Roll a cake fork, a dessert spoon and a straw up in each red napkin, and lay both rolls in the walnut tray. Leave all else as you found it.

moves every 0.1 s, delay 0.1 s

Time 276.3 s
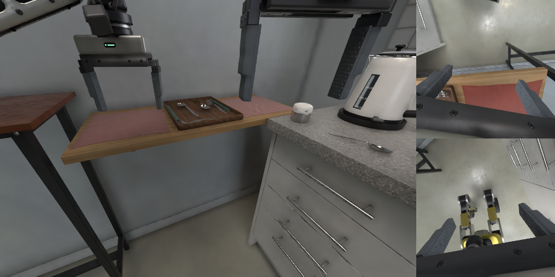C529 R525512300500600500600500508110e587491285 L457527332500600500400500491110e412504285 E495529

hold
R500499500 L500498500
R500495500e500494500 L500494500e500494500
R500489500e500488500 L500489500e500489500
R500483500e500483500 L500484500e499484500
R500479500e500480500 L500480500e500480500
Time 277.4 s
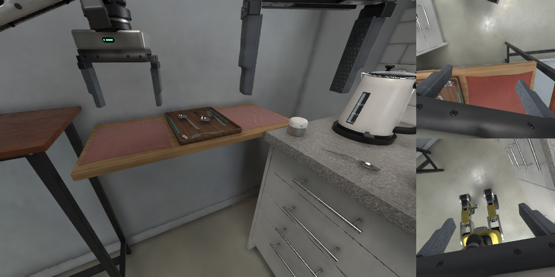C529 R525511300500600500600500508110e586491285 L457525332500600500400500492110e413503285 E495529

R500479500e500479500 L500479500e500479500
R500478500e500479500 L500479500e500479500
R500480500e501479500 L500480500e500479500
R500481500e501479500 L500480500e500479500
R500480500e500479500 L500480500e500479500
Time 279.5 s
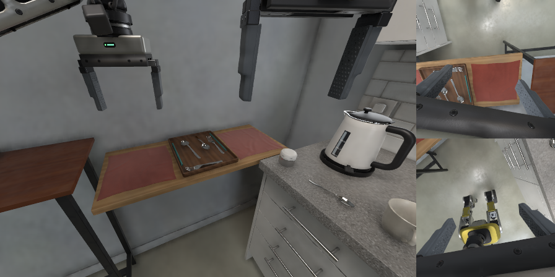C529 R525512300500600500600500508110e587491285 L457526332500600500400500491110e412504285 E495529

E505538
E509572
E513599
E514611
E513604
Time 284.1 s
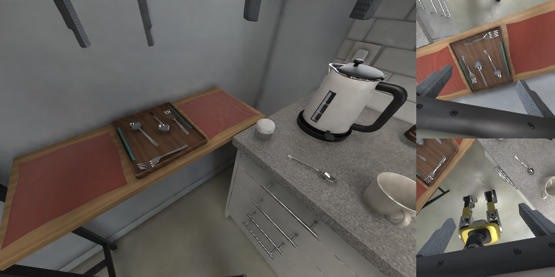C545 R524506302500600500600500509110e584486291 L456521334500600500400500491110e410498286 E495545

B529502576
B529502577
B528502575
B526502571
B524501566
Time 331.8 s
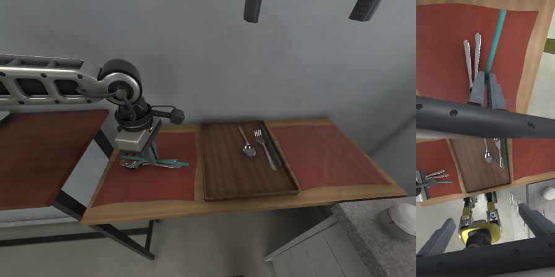C545 R525507302500600500600500509110e587486288 L460585314500600500492500400007e395517284 E495545

L496509498500488500500
L498512499500492500500
L500515500500496500500e501504502
L500515501e503503503
L500509501
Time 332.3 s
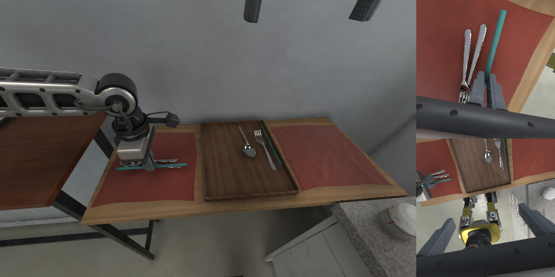C545 R525507302500600500600500509110e587486288 L459592313500600500508500400007e395520284 E495545

hold
hold
L500501499
L499502499
L499504500
L499505500
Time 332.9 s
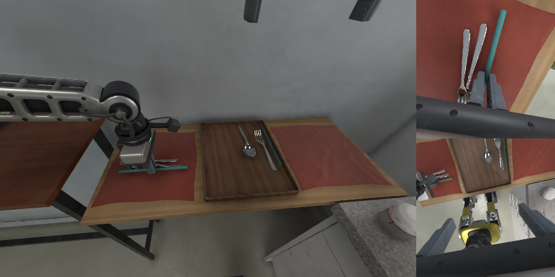C545 R525507302500600500600500509110e587486288 L459594313500600500508500400007e395520284 E495545

L499506500
L499507499
L498507499
L498506499
L499504499
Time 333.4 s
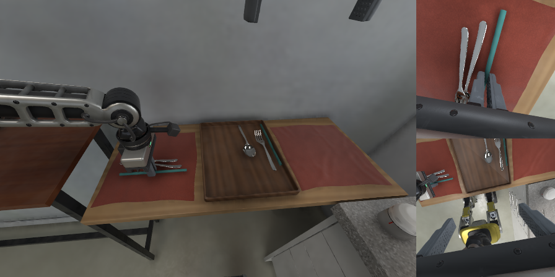C545 R525507302500600500600500509110e587486288 L458597312500600500508500400007e395522284 E495545

L500503499
hold
L500500500500500500507
L500500500
hold
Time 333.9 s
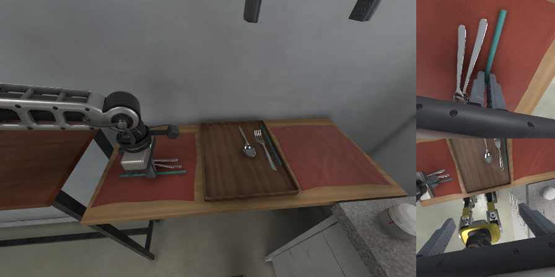C545 R525507302500600500600500509110e587486288 L458598312500600500508500400014e395522284 E495545

hold
hold
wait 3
R499504500500502500500 L499497500
R497509499500505500492e503497496 L499494500
R495516499500508500500e504495493 L499490500
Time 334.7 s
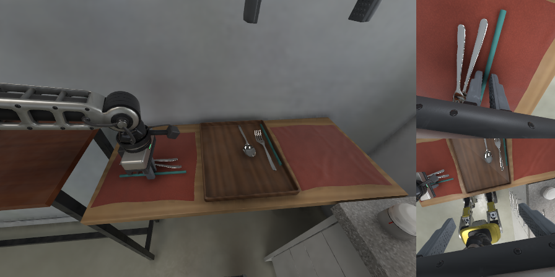C545 R524508302500600500600500507110e587485287 L458598312500600500508500400014e394522284 E495545

R494521499500510500493e504495492 L499486500
R492527499500513500500e503499496 L499484501
R491529499500514500493e501502501 L500484501
R491530500500514500500e500504504 L499485501
R491529501500515501493e499504504 L499487501500500500504
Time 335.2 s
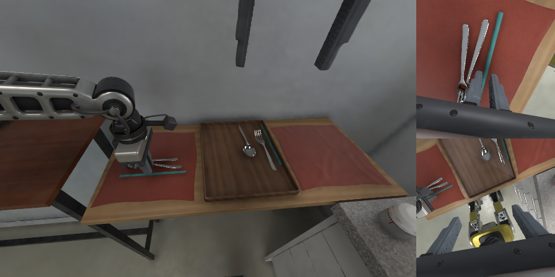C545 R520522302500600500599500484088e588485286 L457590312500600500508500400014e393518282 E495545

R490528500500515501500e497503505 L498491500
R490527498500514500493e495501505 L497493500
R489526497500514500500 L496495499
R489526497500514500493 L494497497500499499500
R490526498500515500500 L492498496
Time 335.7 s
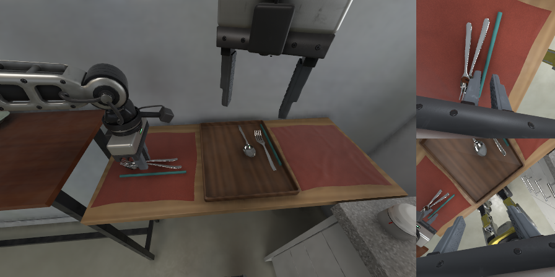C545 R515537301500600500591500458067e585486289 L456586312500600500508500400018e391517280 E495545

R489527498500515500493 L490498495500500499500
R488528500500514501500 L488498494500501499506
R488528500500514501496e488500506 L486498493500500499504
R487526500500514501500 L485499492
R486525500499514502496 L483499491
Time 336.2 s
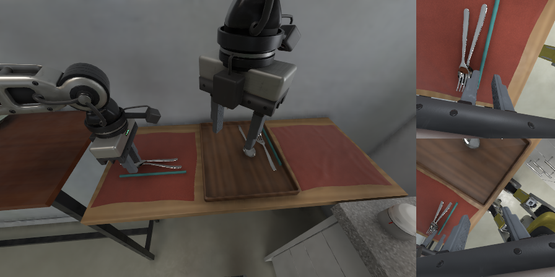C545 R508552300500600500575500434056e579487293 L449584309502600500508500400022e385518273 E495545

R486526499499514502500 L483499491500500499500
R485526498499515502496 L484500491500500499504
R485525498499515502500 L485500491
R486524498499514503496 L485500491
R486524498499514503500e484502506 L486500491500500499500
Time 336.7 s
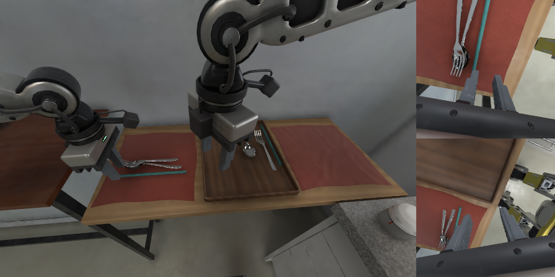C545 R500566300496600498554501416044e571490298 L441584304504600500508500400026e378520263 E495545

R485524499500514502496 L488500492500500499503
R484525499500514502500 L490500492
R484525499499514503496 L493502493
R483523499499514503500 L494506492
R483521498499514502497 L493510492500500500503
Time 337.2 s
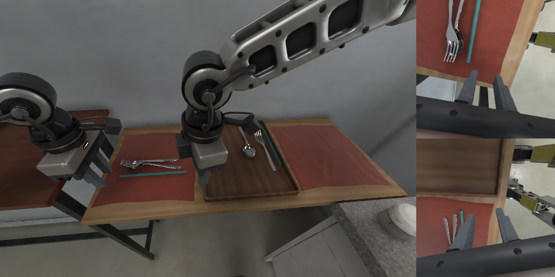C545 R492580299491600498530501405036e559492302 L435585300505600500508500400029e374522256 E495545

R485520499499513502500 L494511493
R488519499499512502500 L497510493
R492514500500509501500 L499508495
R494509499500506501500 L499506497
R497505500
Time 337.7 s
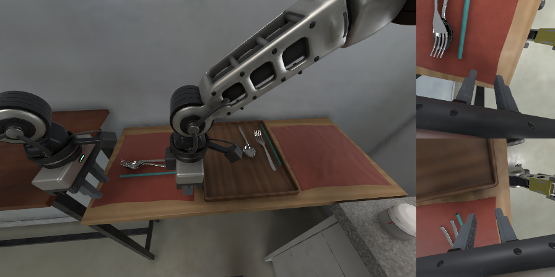C545 R485589298488599499509500400033e551495303 L433590296505600501508500400032e373524253 E495545

R499501500500501500503
R500500500500500500500
hold
R500500500500499500496
hold
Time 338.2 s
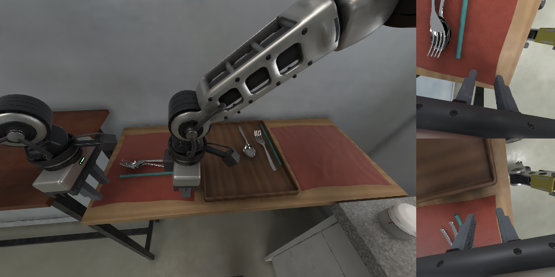C545 R485590298488599499508500400036e551495304 L433590296505600500508500400032e373524253 E495545

hold
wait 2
R500502501 L500502499
R500505501 L500505499
R499508501e495501500 L501508499500500499500
R499510502 L501510500
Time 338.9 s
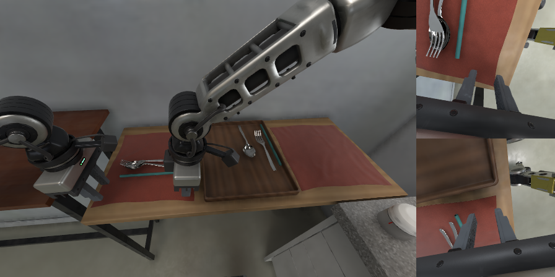C545 R484592299488599499508500400032e550496304 L433592296505600500508500400032e373525253 E495545

R499511502500501500500 L500511500e501500502
R499511502 L500511499
R499509501 L500509500
R500506500 L499507500
hold
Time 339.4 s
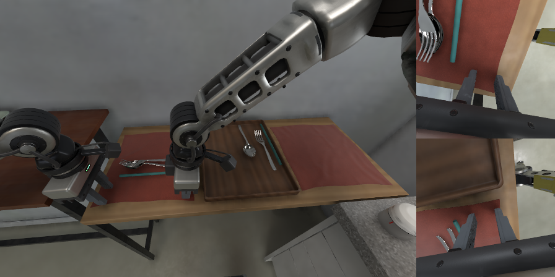C545 R484597299488599499507500400032e548498305 L433597296505600501508500400032e373526254 E495545

hold
hold
R499501501 L500501500
R499502501 L500502500
R500503500 L500503500
R500503500 L500503500
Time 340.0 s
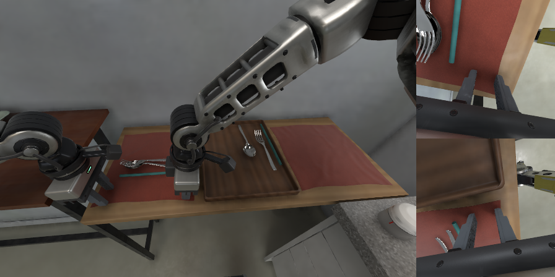C545 R484598300488599499507500400032e547499305 L433598295505600501508500400032e373526254 E495545

L500502500
R499502500 L500502500
R499503500 L500503500
R500504500
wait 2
R500504500500500500494 L500503500499500499495
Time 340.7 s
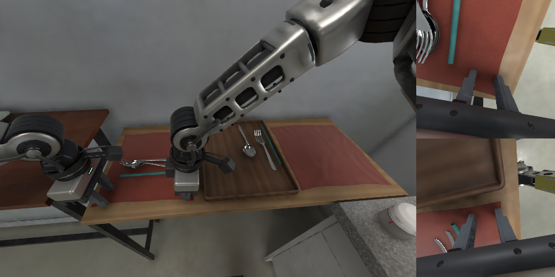C545 R484598300488599499507500400032e547499305 L433599296505600501508500400032e373526254 E495545

R500503500
L500503501500500500500
L500502500
R500502500500500500496 L500502500500500500496
hold
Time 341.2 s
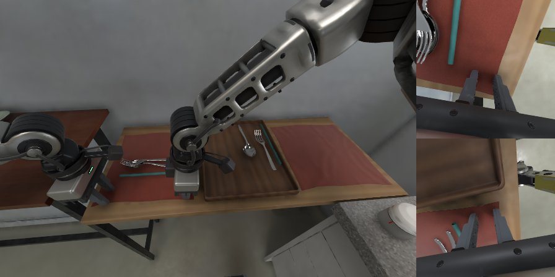C545 R484598300488599499507500400023e547499305 L433598296505600500508500400023e373526254 E495545

R500503500 L500503500
hold
R500503500500500500496 L500503500500500500496
hold
hold
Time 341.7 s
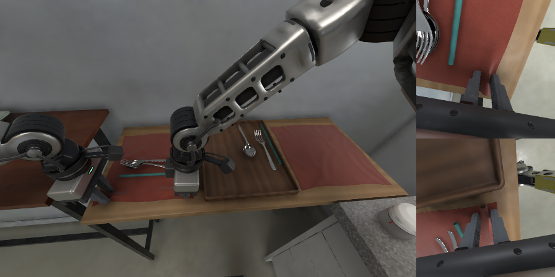C545 R483598300488599499507500400019e547499305 L433599296505600500508500400019e373526254 E495545

hold
R500502500500500500495 L499502500500500499495
hold
R500503500 L499503501
hold
R501503500500500500497 L500503500500500500497
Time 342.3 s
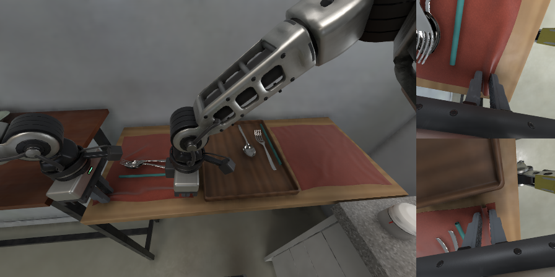C545 R483598300487599500507500400014e547499305 L433598296506600500508500400014e373526254 E495545

hold
R500503501
hold
R501503501499500500497 L499503501500500500497
R501503501500500500497 L500503501500500500505
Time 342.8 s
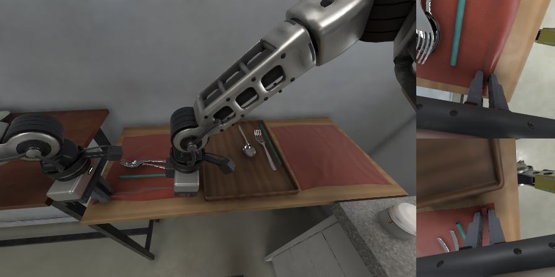C545 R483598300487599499507500400008e547499306 L433598296506600500508500400008e373526254 E495545

L500503500500500500515
hold
R500503500500500499497 L499502500499500500494
L500503500
hold
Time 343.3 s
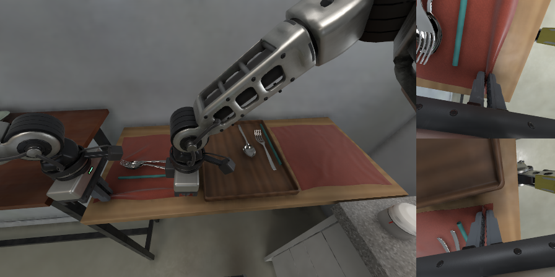C545 R483598300488599500507500400006e546499305 L433598296505600500508499400007e373526254 E495545

hold
hold
hold
hold
hold
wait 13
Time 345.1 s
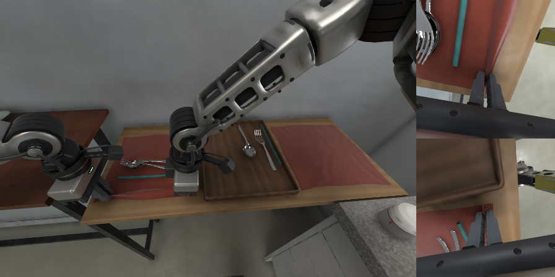C545 R483598300488599500507501400006e546499305 L433598296505600500508499400007e373526255 E495545

hold
hold
hold
hold
hold
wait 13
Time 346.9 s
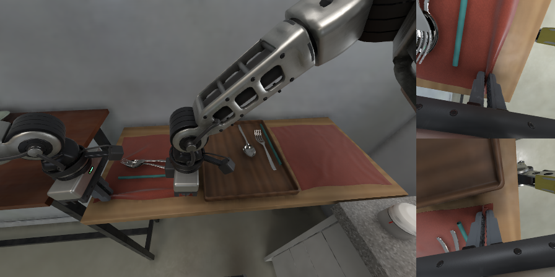C545 R483598300488599500507501400006e546499305 L433598296505600500508499400007e373526255 E495545

hold
hold
hold
hold
hold
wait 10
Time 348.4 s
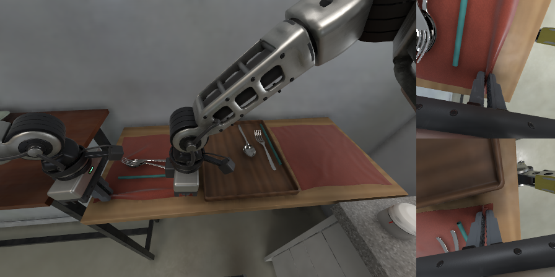C545 R483598300488599500507501400006e546499305 L433598296505600500508499400007e373526255 E495545

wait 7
L499502500
R500502500 L499501501
R500500500 L499499501
R500497501 L499495502
R500493501499499501500 L499492502501500500500
